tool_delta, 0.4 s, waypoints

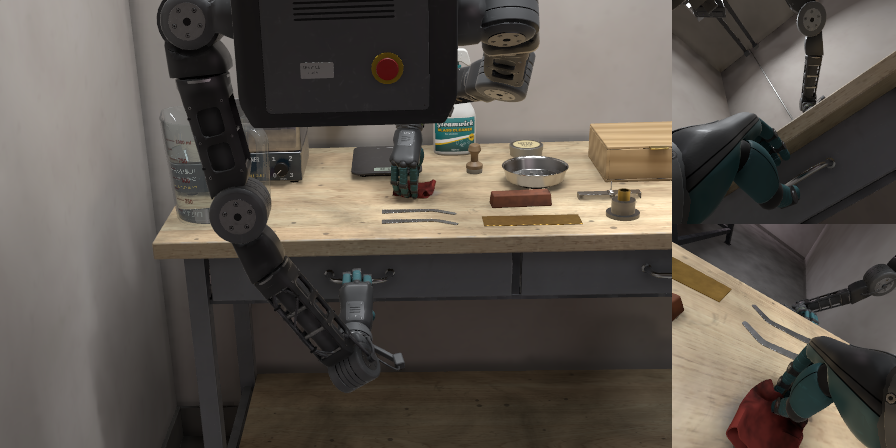R 140 706 2010, 2 100 7, -29 8 -96, 2, tips 16 34 125, 22 53 126, 4 49 126, -13 48 122. L 21 819 1716, 5 32 95, 0 95 -32, 36, tips 15 -21 124, 21 -72 125, 4 -73 125, -13 -73 121. Base. Camera 1622, -2 36 93, 100 4 0

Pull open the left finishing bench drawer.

R501501503500500500498t501516495i499491497m500496497r500499500 L500498505500500500499t500500500m500499500r500500500 B500500500
